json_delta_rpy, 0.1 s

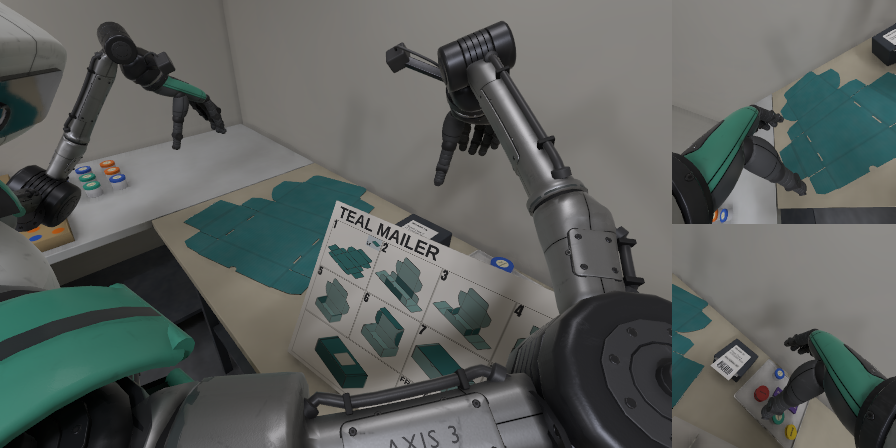R 625 -218 328, 12 12 -99, 99 -1 12, 96, tips 15 -12 123, 21 106 124, 4 106 125, -13 107 122, -28 105 102. L 508 312 299, 0 0 -100, -100 0 0, 96, tips 15 12 123, 21 -106 124, 4 -106 125, -13 -107 122, -28 -104 102. Base. Camera 77 -376 576, 66 49 -57, 58 -81 -2

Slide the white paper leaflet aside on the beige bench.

{"right": {"position": {"x": -11.0, "y": -12.2, "z": -1.2}, "rotation": {"roll": -0.5, "pitch": 3.3, "yaw": -2.4}}}
